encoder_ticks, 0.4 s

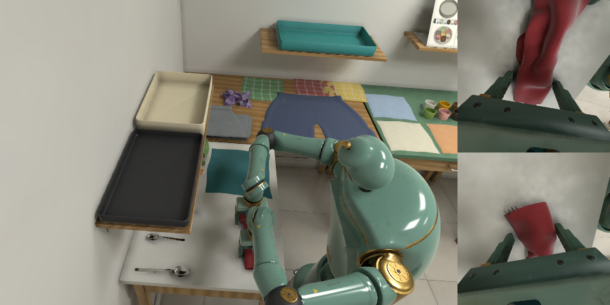R joints 101 26 -83 111 -135 118 130, 480 -70 14, 0 0 -100, -100 -9 0, 84. L joints 119 25 -104 114 123 -93 31, 463 67 13, 0 0 -100, -100 -9 0, 83. Torso joints 155. Base. Camera 578 648 1028, 0 -74 -68, -100 -5 5
3196,2344,1100,3313,516,3389,3524,84,3402,2332,870,3350,3450,989,2400,83,155,0,0,2048

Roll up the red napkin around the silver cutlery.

3197,2342,1099,3303,518,3387,3517,71,3401,2332,870,3345,3451,988,2396,69,155,0,0,2048
